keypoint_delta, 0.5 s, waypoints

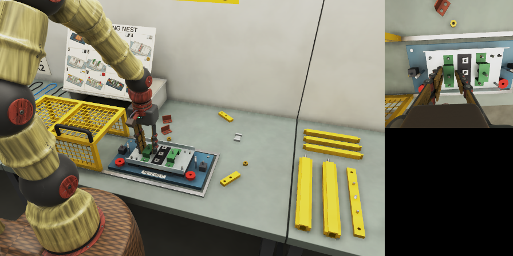R -174 713 845, 0 100 0, 95 0 -31, 36. Camera 1603, -1 60 80, 100 2 0

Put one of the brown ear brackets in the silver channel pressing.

R505459521519499494481499505
